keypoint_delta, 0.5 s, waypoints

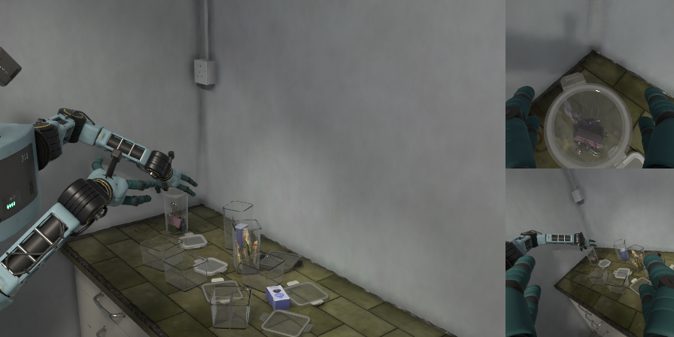R -289 432 1282, 13 13 98, 92 36 -17, 112, tips 19 -66 131, 19 66 131, -19 66 131, -19 -66 131. L -276 730 2075, 17 64 75, 97 0 -23, 112, tips 18 66 131, 19 -67 131, -19 -66 131, -19 66 131. Camera 896, 0 30 95, 100 0 0

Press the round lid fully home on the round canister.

R500500499500500500500500500 L499498500484500504517498497t500488500i500512500m500512500r500488500
